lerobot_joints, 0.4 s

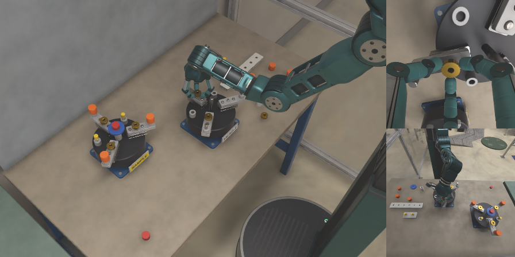R joints 0 27 76 -33 -81 -124, 566 -55 139, -1 0 -100, -55 83 1, 28, tips 0 -23 151, 20 11 151, -19 11 151. Torso joints 820. Camera 120 824 1221, 28 -53 -80, -88 -47 1
{"j1.pos": -0.5, "j2.pos": 26.9, "j3.pos": 76.1, "j4.pos": -32.9, "j5.pos": -80.5, "j6.pos": -124.4, "grip.pos": 19, "thumb_x.pos": 0.0, "thumb_y.pos": -22.6, "thumb_z.pos": 151.4, "index_x.pos": 19.9, "index_y.pos": 11.5, "index_z.pos": 151.2, "middle_x.pos": -18.8, "middle_y.pos": 10.9, "middle_z.pos": 151.3, "t1.pos": 819.8}

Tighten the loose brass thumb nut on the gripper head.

{"j1.pos": 2.2, "j2.pos": 22.8, "j3.pos": 82.6, "j4.pos": -20.1, "j5.pos": -70.4, "j6.pos": -149.2, "grip.pos": 20, "thumb_x.pos": 0.0, "thumb_y.pos": -23.5, "thumb_z.pos": 151.4, "index_x.pos": 19.7, "index_y.pos": 11.8, "index_z.pos": 151.2, "middle_x.pos": -19.8, "middle_y.pos": 11.9, "middle_z.pos": 151.3, "t1.pos": 819.8}
